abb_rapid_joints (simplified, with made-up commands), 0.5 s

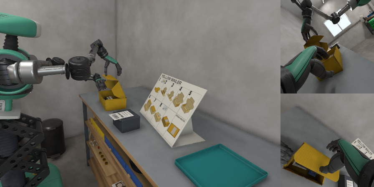R joints 104 22 -72 83 55 -94 63, 633 -48 1014, 0 0 -100, 99 -16 0, 73, tips 15 3 124, 21 91 126, 4 91 125, -12 92 122, -28 93 108. L joints 96 31 -114 45 11 81 67, 599 104 856, -7 -70 -71, 8 71 -70, 57, tips 15 -11 125, 21 -83 126, 4 -83 125, -13 -83 122, -27 -83 111. Torso joints 176. Base. Camera 162 -1105 1224, 54 79 -29, 83 -55 4
T_ROB_R: MoveAbsJ [104.0,22.0,-71.9,83.0,54.9,-93.6,63.2], v10, fine, tool0;
T_ROB_R: g_MoveTo 72.6;
T_ROB_R: Set_thumb [15.0,3.1,124.5];
T_ROB_R: Set_index [20.6,90.7,125.8];
T_ROB_R: Set_middle [4.0,90.6,125.3];
T_ROB_R: Set_ring [-12.0,91.6,121.6];
T_ROB_R: Set_little [-27.8,92.7,108.0];
T_ROB_L: MoveAbsJ [95.8,31.0,-114.5,45.3,11.2,81.0,67.1], v10, fine, tool0;
T_ROB_L: g_MoveTo 57.4;
T_ROB_L: Set_thumb [14.8,-10.7,124.5];
T_ROB_L: Set_index [20.7,-83.1,125.6];
T_ROB_L: Set_middle [4.1,-83.1,125.4];
T_ROB_L: Set_ring [-12.6,-83.1,121.8];
T_ROB_L: Set_little [-27.0,-83.2,110.8];
Set_torso [175.5];
Set_base [0.0,0.0,0.0];

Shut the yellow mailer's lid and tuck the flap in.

T_ROB_R: MoveAbsJ [104.0,22.0,-71.9,83.1,54.9,-93.6,63.2], v10, fine, tool0;
T_ROB_R: g_MoveTo 72.4;
T_ROB_R: Set_thumb [15.2,3.2,124.2];
T_ROB_R: Set_index [20.5,90.8,125.8];
T_ROB_R: Set_middle [4.0,90.2,125.3];
T_ROB_R: Set_ring [-12.1,91.5,121.6];
T_ROB_R: Set_little [-27.7,92.7,108.1];
T_ROB_L: MoveAbsJ [94.9,30.1,-114.3,43.9,11.2,81.4,66.8], v20, fine, tool0;
T_ROB_L: g_MoveTo 57.1;
T_ROB_L: Set_thumb [14.9,-10.6,124.5];
T_ROB_L: Set_index [20.7,-83.1,125.7];
T_ROB_L: Set_middle [3.8,-82.5,125.6];
T_ROB_L: Set_ring [-12.6,-83.3,121.8];
T_ROB_L: Set_little [-27.8,-86.2,109.8];
Set_base [0.0,0.1,0.0];
